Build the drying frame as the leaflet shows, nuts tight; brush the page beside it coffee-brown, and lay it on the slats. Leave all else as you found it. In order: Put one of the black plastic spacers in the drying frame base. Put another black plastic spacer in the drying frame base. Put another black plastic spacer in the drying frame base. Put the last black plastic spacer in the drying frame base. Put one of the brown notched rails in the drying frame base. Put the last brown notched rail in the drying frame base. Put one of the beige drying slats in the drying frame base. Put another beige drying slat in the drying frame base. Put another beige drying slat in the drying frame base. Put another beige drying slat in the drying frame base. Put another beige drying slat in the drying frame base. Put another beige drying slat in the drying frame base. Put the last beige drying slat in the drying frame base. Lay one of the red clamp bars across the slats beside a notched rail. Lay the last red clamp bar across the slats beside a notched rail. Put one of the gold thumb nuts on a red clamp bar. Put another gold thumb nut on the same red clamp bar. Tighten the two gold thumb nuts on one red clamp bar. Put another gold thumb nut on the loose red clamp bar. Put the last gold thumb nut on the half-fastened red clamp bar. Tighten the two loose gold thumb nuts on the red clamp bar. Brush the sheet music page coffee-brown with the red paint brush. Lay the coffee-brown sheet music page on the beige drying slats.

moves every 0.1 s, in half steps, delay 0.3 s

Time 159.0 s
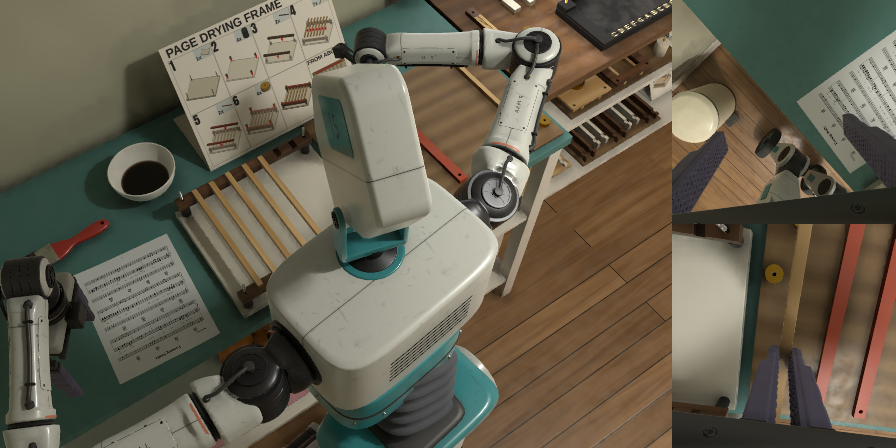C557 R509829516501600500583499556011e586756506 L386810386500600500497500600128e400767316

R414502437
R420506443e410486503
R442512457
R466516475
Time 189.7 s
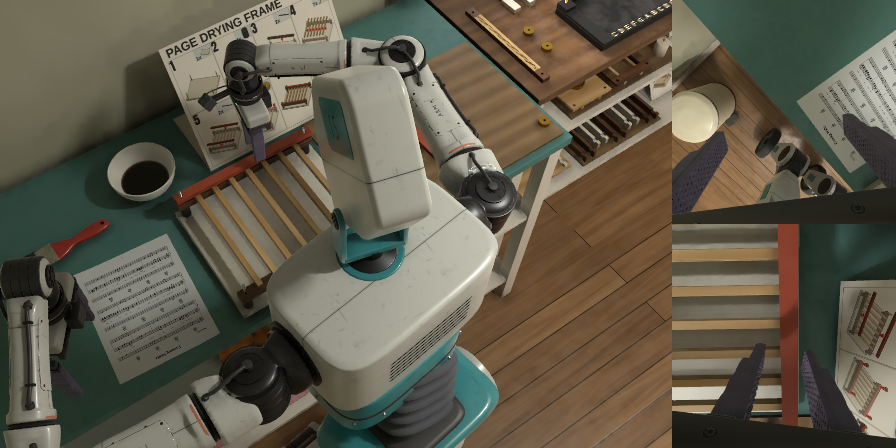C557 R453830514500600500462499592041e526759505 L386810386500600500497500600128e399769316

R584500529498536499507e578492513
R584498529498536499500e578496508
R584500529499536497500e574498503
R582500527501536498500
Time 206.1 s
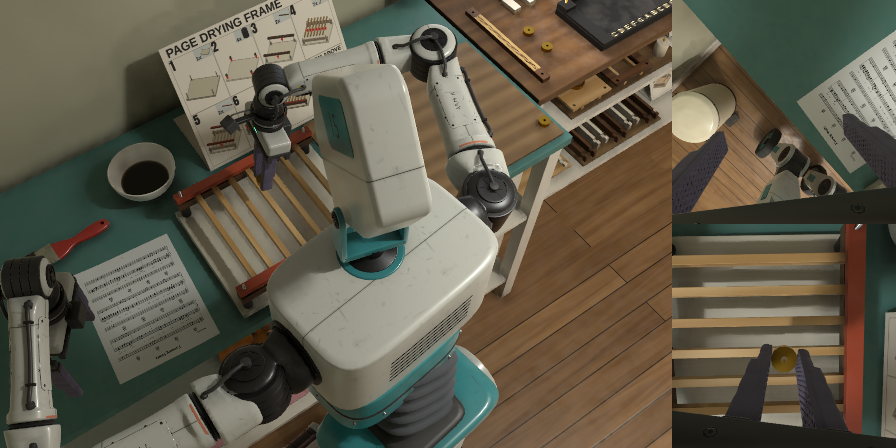C557 R453828490486599492459501591027e540757510 L386810386500600500497500600128e399769316

R395502501503506502500
R396504502502508504500
R405508503501508503500
R432514501
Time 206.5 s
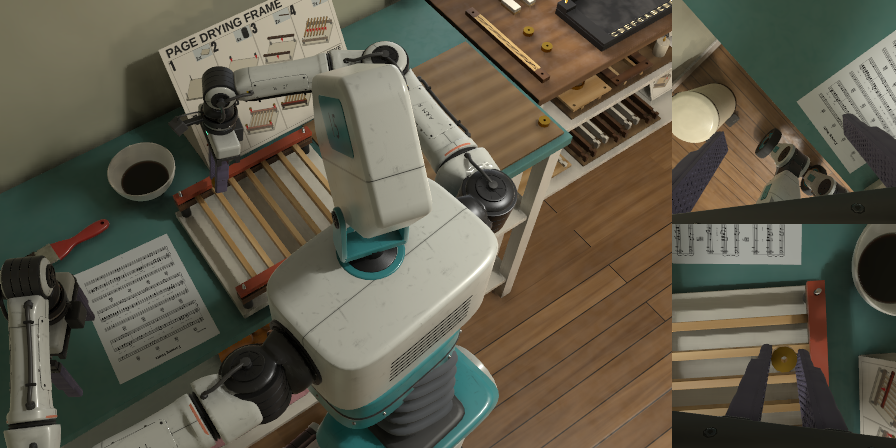C557 R430828489486599493463502593027e518759501 L386810386500600500497500600128e399769316

R460518500503502502500
R482512505
hold
hold
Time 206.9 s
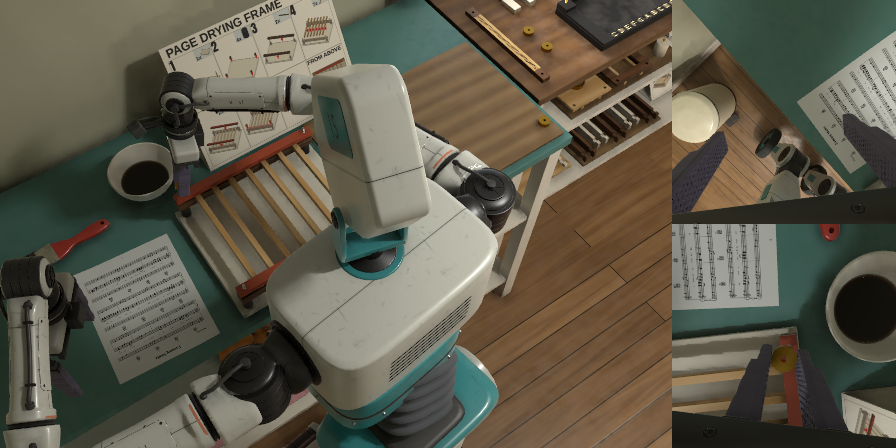C557 R413830488485599493467501594027e499762485 L385810386500600500497500600128e399769316

hold
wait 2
R502506501
R502510501
R500516500
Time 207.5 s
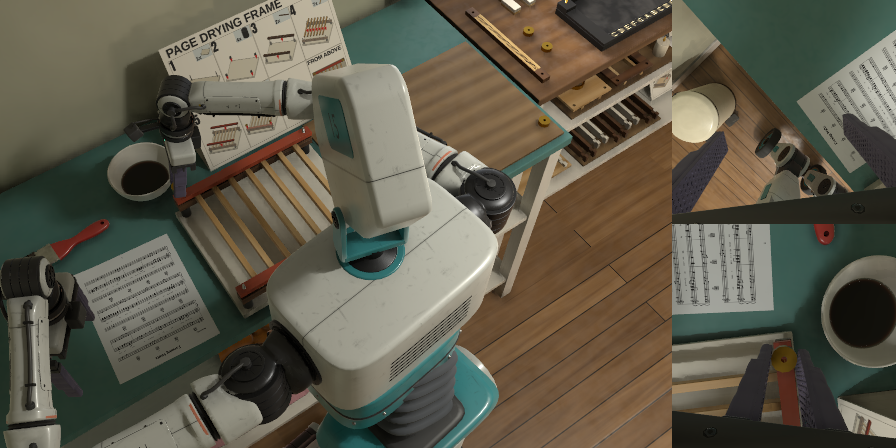C557 R411831489484599494467500595027e497763483 L386810386500600500497500600128e399769316

R500518500
R500516500
R501514498
hold
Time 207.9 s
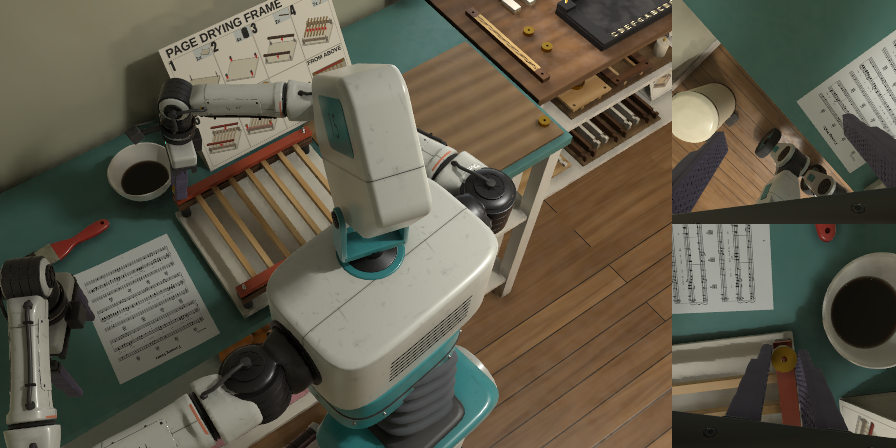C557 R411834489484599494467500595027e497765484 L386810386500600500497500600128e399769316

hold
R503502499498500499515
hold
hold
hold
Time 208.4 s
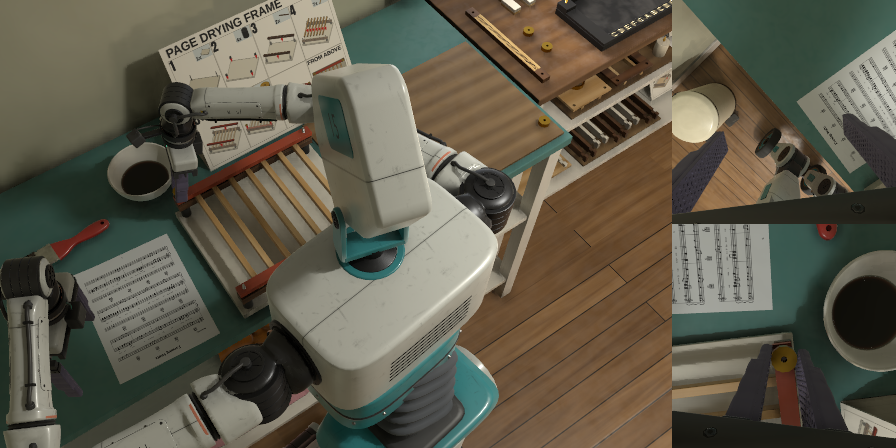C557 R411836489484598495467500595027e497766484 L386810386500600500497500600128e399769316

hold
hold
R500486500500498500500 L500500500500456500500
R504472501500494500500 L500500500500418500500
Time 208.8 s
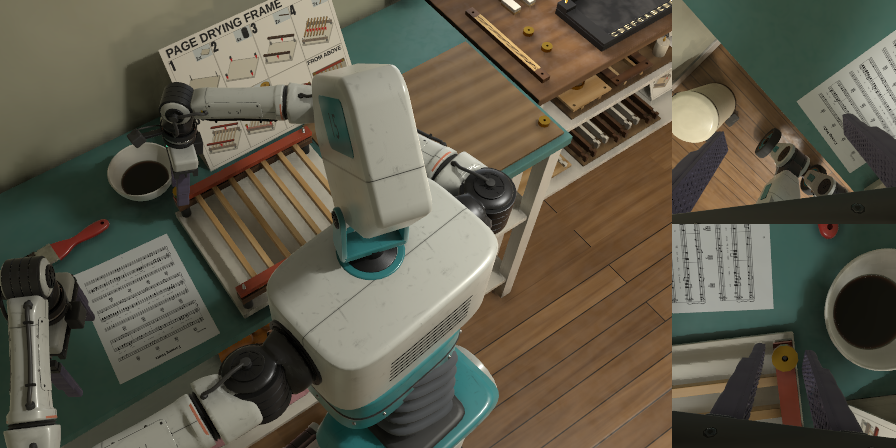C557 R412836489484599494467500595042e497766484 L386810386500600500497500600128e399769316

R518458509501484498505 L500500500500440500500
R536452519502474497500 L500500500500480500500
R560464529502468497500
R577482539501466496500 L500500500500500500500
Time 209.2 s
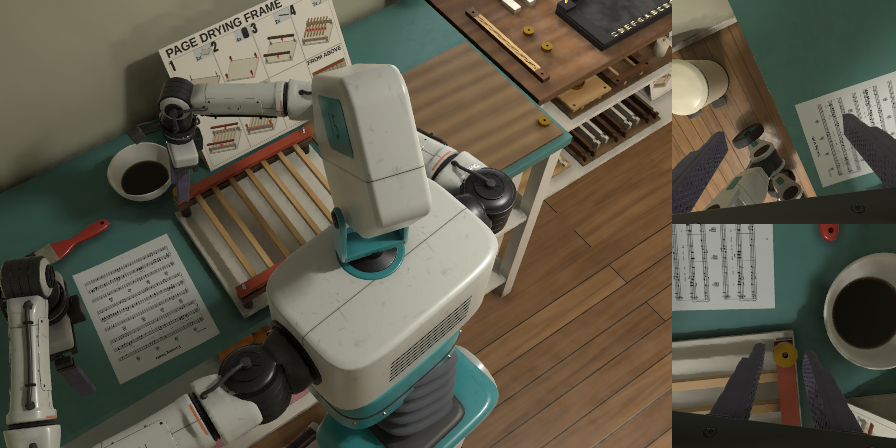C557 R412832489484599494464500593042e497765484 L386810386500600500462500593128e399769316

R590494545501468496497
R594498547502468497500
R594500547503466495500
R594502547502466494500e574492536
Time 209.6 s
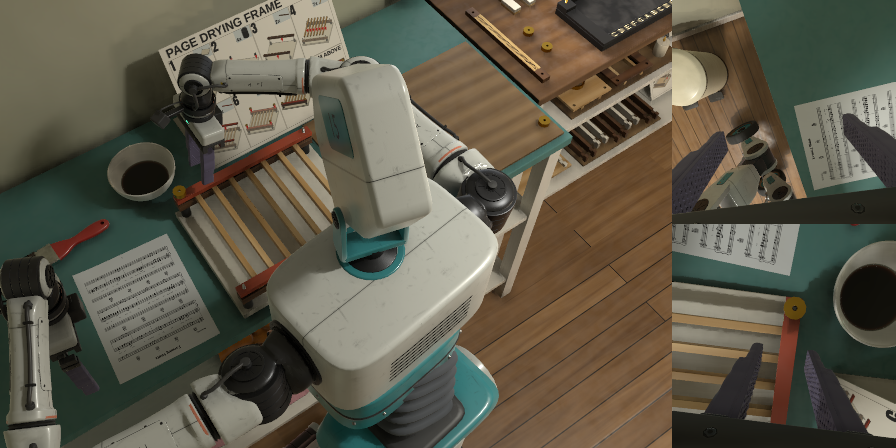C557 R426826496489599492443500582047e507760493 L386810386500600500459500591128e399769316

R595502548502466494500 Le499498502
R594500550503466495500
R594500550504466498500
R595502548502466497500
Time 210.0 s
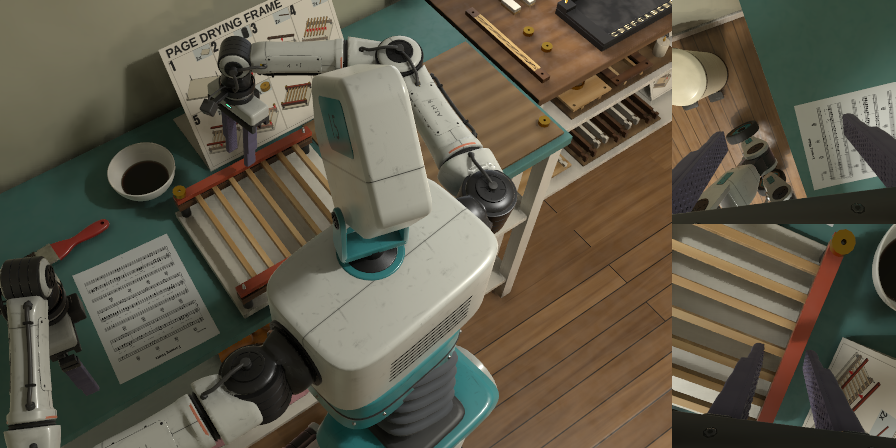C557 R447826507493599492424500565044e524759504 L386810386500600500459500591128e399769316

R594500550503468495500
R593500548505468496500
R589504546504466498500
R583512545504466498500
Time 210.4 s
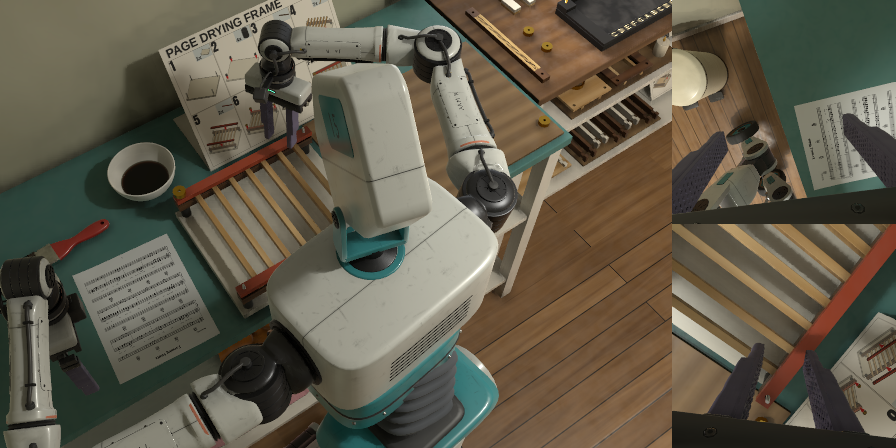C557 R467826518496600494410500544044e542758510 L386810386500600500459500591128e399769316

R571526537504466498500
R557540530504466498500
R541556522504468498500
R526566515504470498500
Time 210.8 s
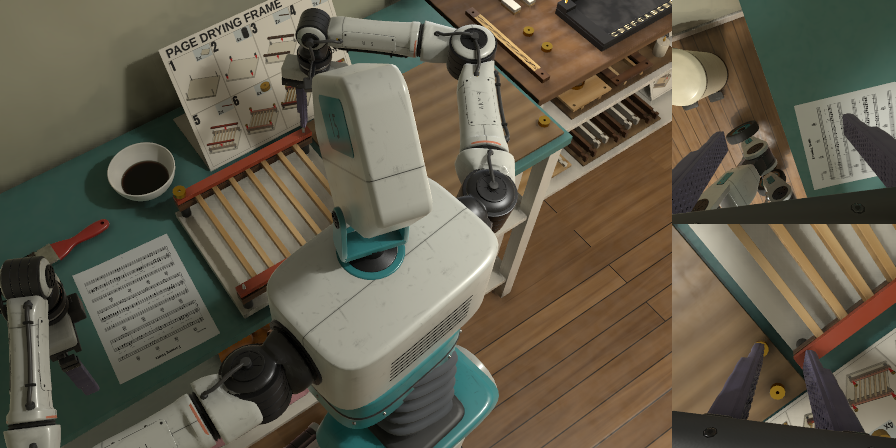C557 R486828528499600497402499520044e558760512 L386810386500600500459500591128e399769316

R513556509503478499500
R505538503503488499500
R500520500
hold
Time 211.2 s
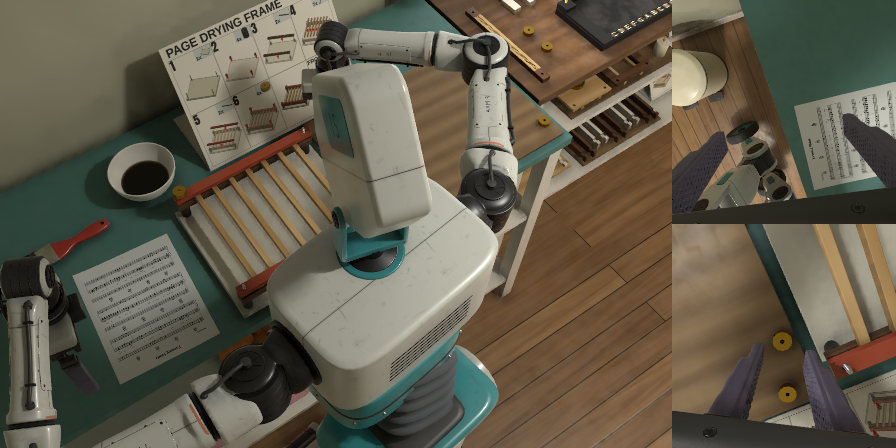C557 R494840532500600499400500496044e565764512 L386810386500600500459500591128e399769316

hold
hold
R500512500
R500528500
R500546500
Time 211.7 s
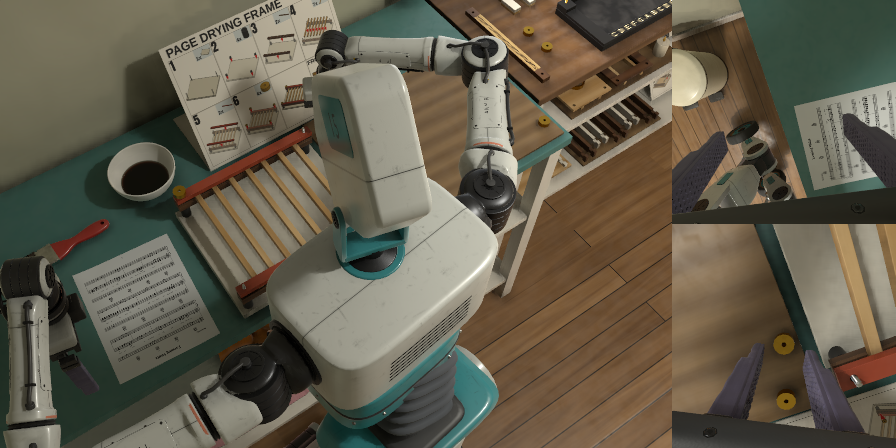C557 R494844533500600500400500493044e565767512 L386810386500600500459500591128e399769316

R500556500e494514501
R500550500 Le498500499
R499534502
R500518500
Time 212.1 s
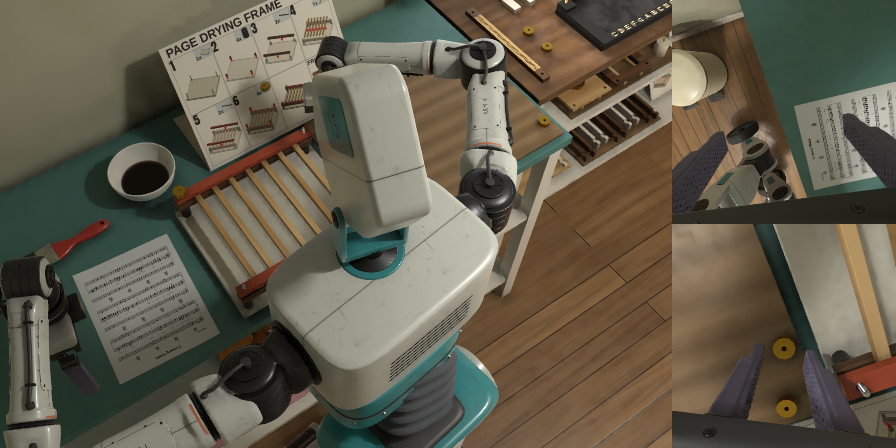C557 R494849533500600500400500493044e564769512 L386810386500600500459500591128e399769316

hold
hold
hold
R500498500502500501473
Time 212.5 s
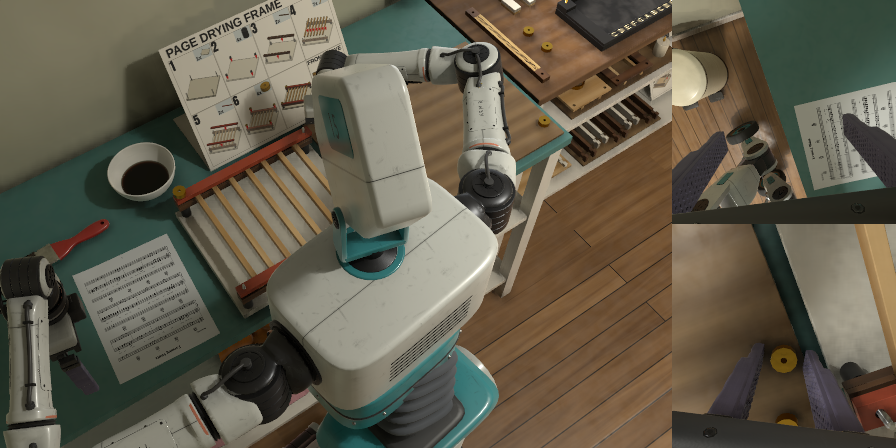C557 R494858533500600500400500493044e563771512 L386810386500600500459500591128e399769316

hold
R500500500
hold
hold
hold
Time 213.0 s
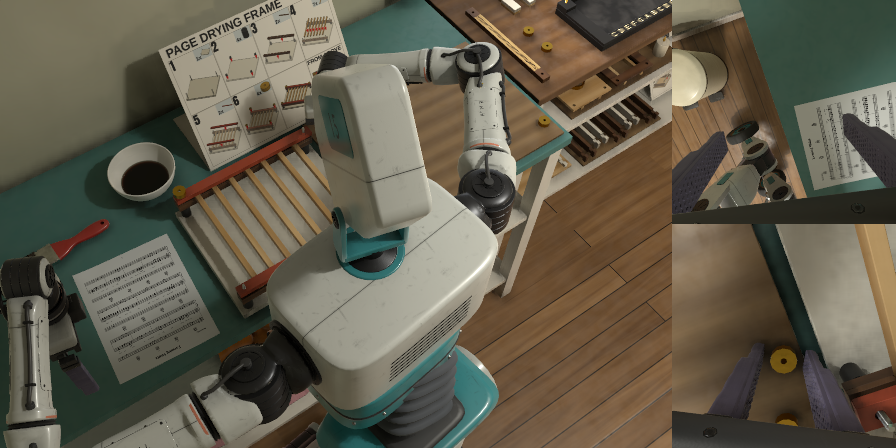C557 R494857533500600501400500493044e564770512 L386810386500600500459500591128e399769316

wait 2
R500488500 L505500515500498500460
R500472500 L510504533500494500460
R500446500500498500500 L515508558500486500460
R500424500498494499500 L520510580500482500500e468508575
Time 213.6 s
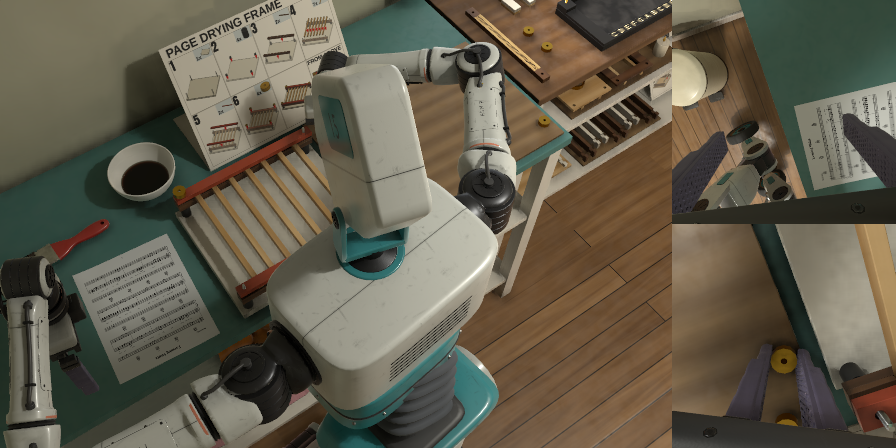C557 R494857533500600501400500493027e564771512 L386810386500600500459500591128e399769316

R494410501498488499500 L524512595500480500460e468506586
R486410500500482500500 L527512601500480500460e473500590
R469424499500478500500 L527512601500478500464e479488591
R452444500500480500500 L527512601502478501500e485480588
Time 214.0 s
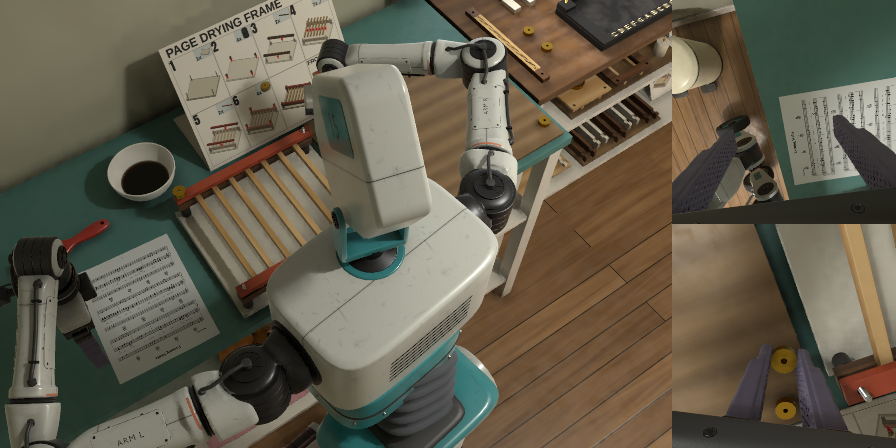C557 R494847533500600501400500491027e565766512 L388811397500600500451500587096e394771328

R436474499501482498500 L525514600502478501500e491490590
R431496500501482498500 L525514600502478501500e499500597
R448512499500488500500 L527514601502478501500e506502597
R471516500501494503500 L527512601503480499500e512500596
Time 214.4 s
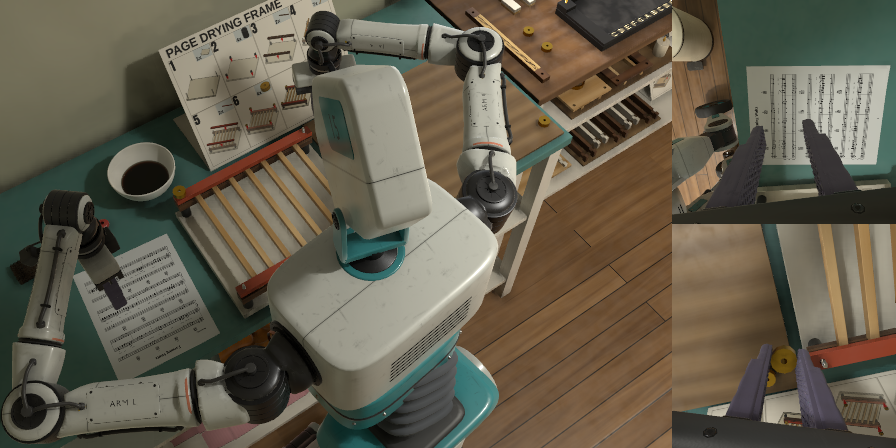C557 R487830532500600500403500477027e560761512 L394814419500600499437501578042e389769348

R490512501 L527512601503480499500e518500593
L527512601502478501500e525500593
R498500499 L527512601502478501500e533498593
Re500500500 L525514600502478501500e539496590
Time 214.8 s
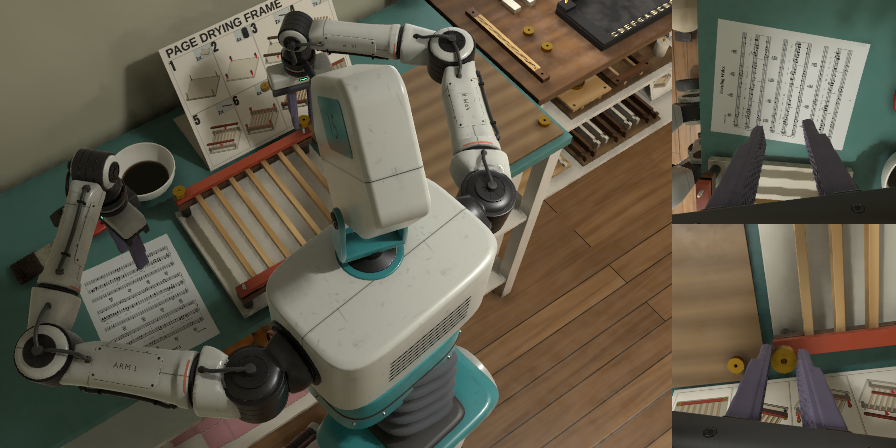C557 R476831532500600500405500468027e549761512 L400817441500600499425501567042e390768370

L525514600502478501500
L525512600503478502500
L525514597503478502500
L522516586502478501500
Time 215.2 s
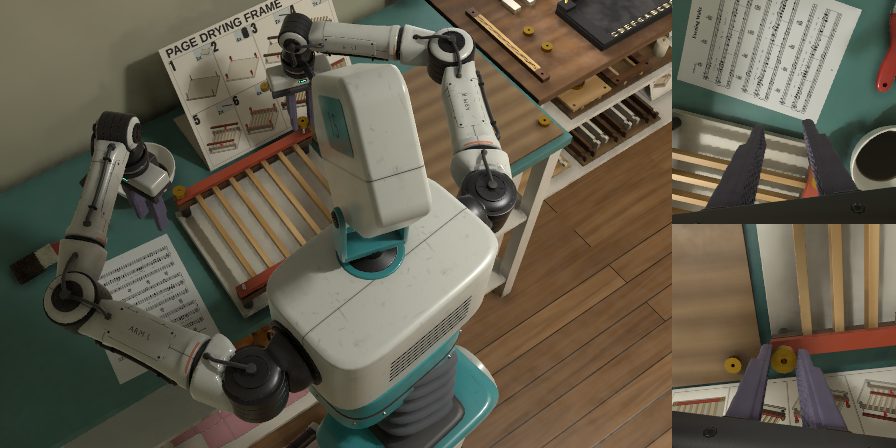C557 R476832532500600501405500468027e549761512 L405820463501600499415501553042e397768391

L514518562503486499500
L508518536
L502514516
L499506504502500501500
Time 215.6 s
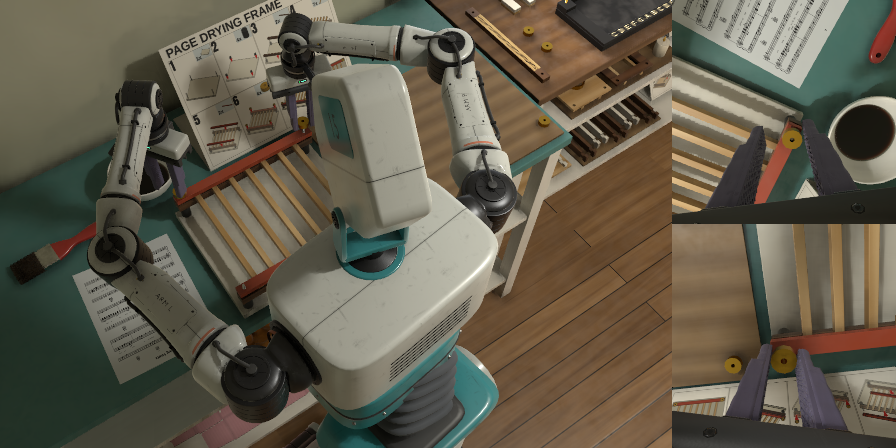C557 R476832532500600501405500468027e549761512 L411823484500600499407501538042e412767411

L497500501
hold
L499502502
R500506500 L501510503
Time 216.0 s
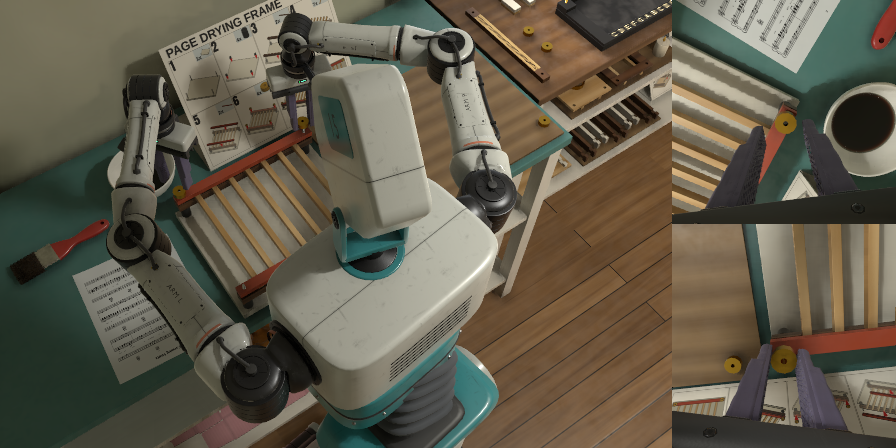C557 R476832532500600501405500468027e549761512 L412825489500600500407500536042e416767415

R500512500 L501522503
R500516500 L501536503
R501516498 L501546503
R501516498 L499540502
R500514500 L499528502
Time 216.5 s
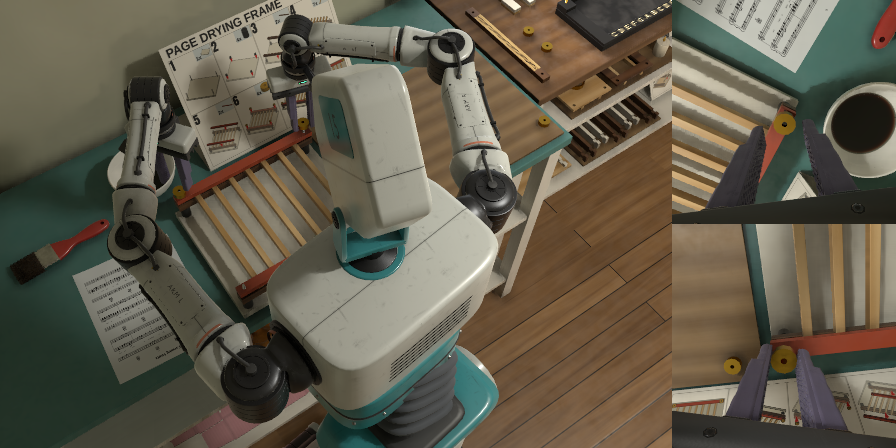C557 R476833532500600501405500468027e549762512 L412828489500600500407500536042e416769415

R500508500 L500516500
hold
hold
hold
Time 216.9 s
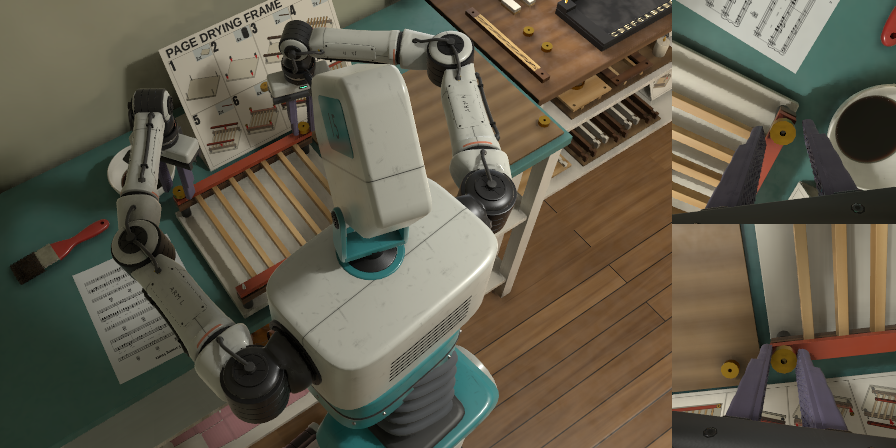C557 R476837532500600501405500468027e549763512 L412836490500600500407500536042e417773415

L500500500500500500473
hold
hold
hold
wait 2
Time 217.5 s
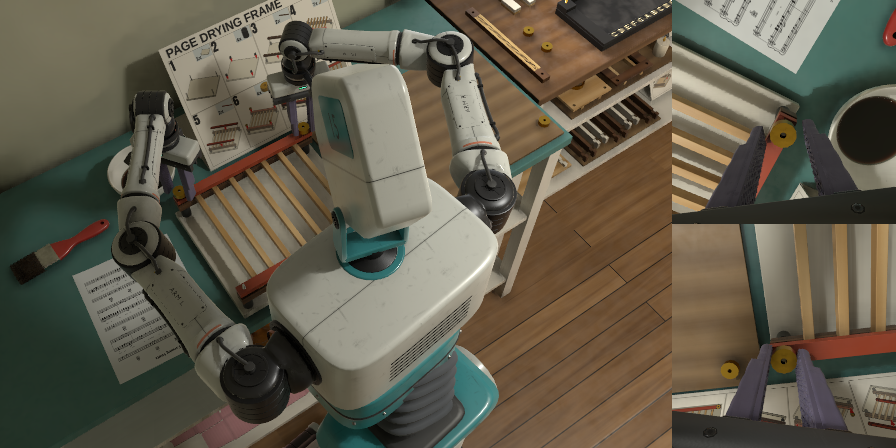C557 R476837532500600501405500468027e548763512 L412837490500600500407500536042e417773415

R500502500500520500500 L500498500500524500500
R500502500500558500500 L500498500500566500500e498494496
R500502500500586500500 L499498502500596500500
R500502500500596500500 L497498501500606500500
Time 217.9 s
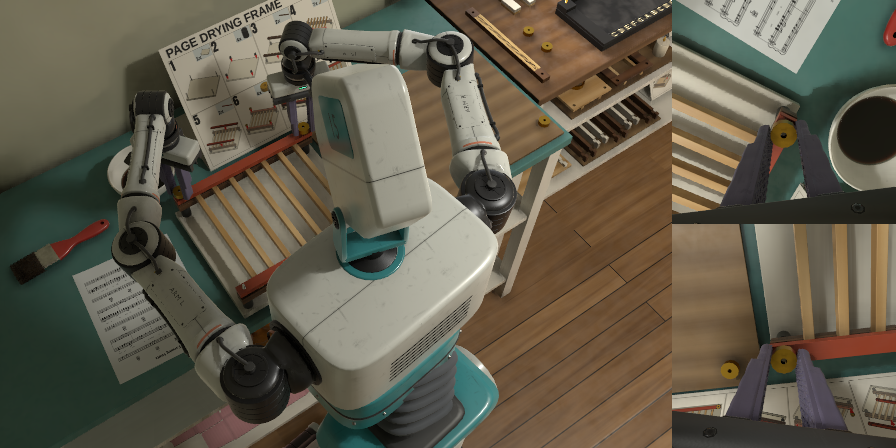C557 R476837532500600501405500469027e548763512 L412837490500600500407500538027e417773415

R500502500500596500500 L497498501502608501500
R501502498499594502500 L496498502502608501500e497494498
R501502498499594502500 L496498502500606500500
R501502498500596500500e498490499 L496498502502606501500
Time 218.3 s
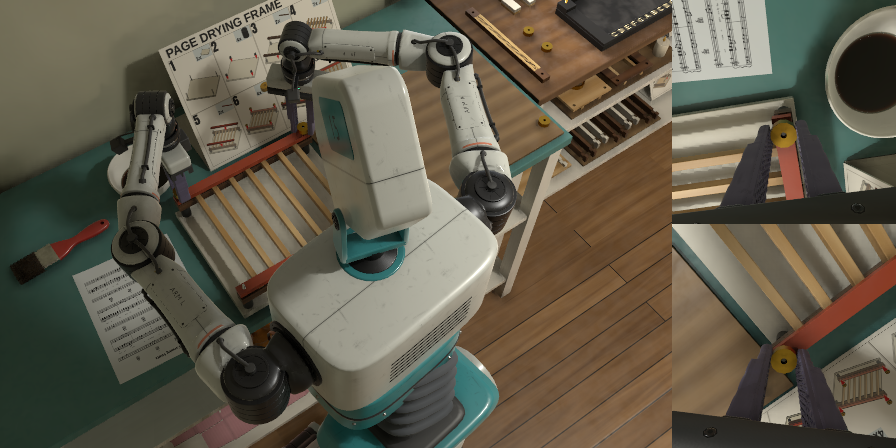C557 R476837532500600501405500531027e548764512 L412837489500600500454500589027e416773415

R501502498500596500500 L495498504502608501500
R501502498500594500500 L497498505502608501500
R501502498499594502500 L497498505502608501500e500492500
R501502498499594502500 L497498505502608501500
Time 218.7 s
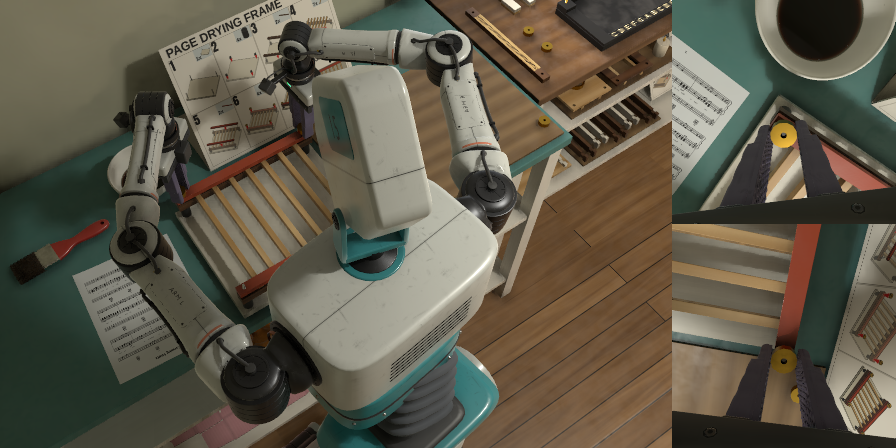C557 R476837532500600501449499586027e548763512 L412837489500600500533500595027e416772414

R501502498500594500500 L498498506502608501500
R501502498500596500500 L498498506502608501500
R501502498500596500500 L500498507503608499500
R501502498500594500500 L500498507503608499500e498492499
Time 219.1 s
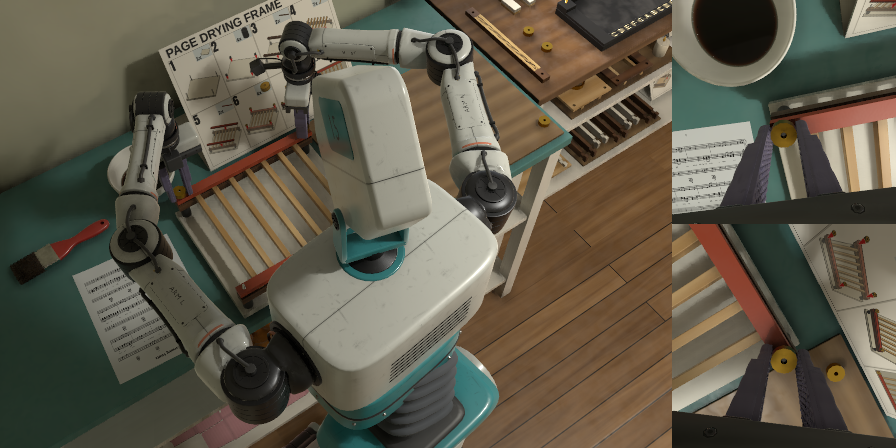C557 R476837532500600501517499599027e548762512 L412837489500600499591500541027e416772414

R501500498499594502500e500492500 L500498507503608499500
R501500498499594502500 L500498507503608499500
R501500498499594502500 L503498507503608499500
R501500498499596502500 L503498507503606499500
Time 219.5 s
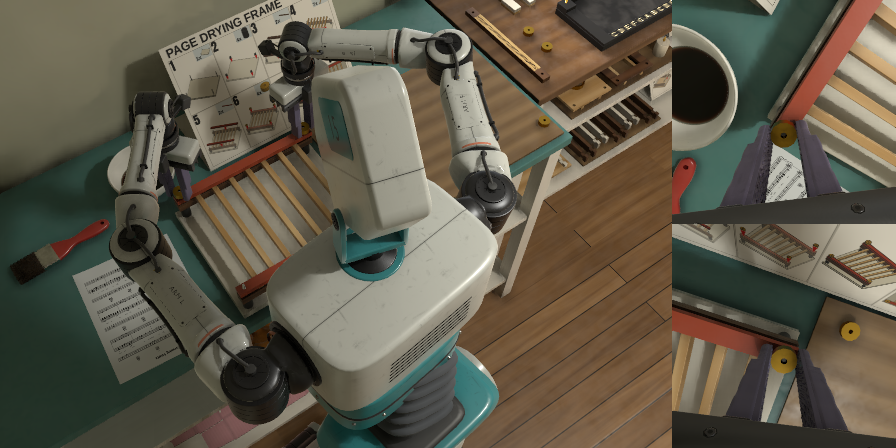C557 R476837532500600501577499563027e548762512 L411837489500600499593500462027e416771414

R501500498499596502500 L503498507501608498500
R501500498499594502500e498490499 L504498505501608498500
R501500498499594502500 L504498505501608498500
R501500498499594502500 L504498505501608498500e501496498
